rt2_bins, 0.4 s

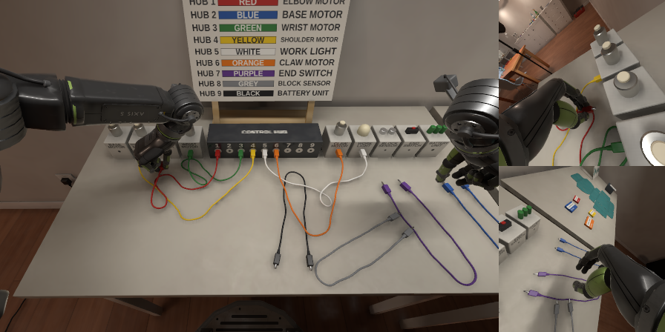R 384 -429 145, 3 0 -100, -1 -100 0, 23, tips 15 28 125, 24 66 126, 6 65 126, -10 41 66, -21 39 60. L 492 241 48, 1 1 -100, 23 -97 0, 5, tips 13 -36 124, 24 -55 126, 8 -57 125, -10 -43 56, -22 -42 51. Base. Head 0 52. Camera 98 -1 550, 62 0 -79, 0 -100 0

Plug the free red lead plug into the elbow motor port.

0 128 128 128 128 128 128 196 128 128 128 128 128 128 128 128 128 128 128 128 128 128 128 139 128 125 129 130 134 255 127 134 132 128 126 130 128 125 130 128 128 128 128 128 128 128 128 128 128 128
